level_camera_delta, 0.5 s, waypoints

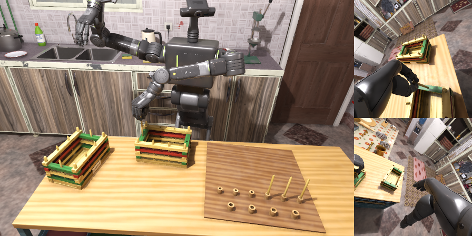R -397 304 1163, 1 100 0, -39 0 -92, 96, tips 15 -12 123, 21 106 124, 4 106 125, -13 107 122, -28 104 102. L -157 599 940, -1 100 -1, 91 1 41, 0, tips 15 -37 124, 24 -51 126, 6 -51 125, -10 -41 64, -21 -39 58. Base. Camera 806, 1 54 84, 100 -2 0

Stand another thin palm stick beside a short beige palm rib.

R500500500t500500500 L500531500501500500500t500498500i500500500m500501499r500500500l499500501 B499500500
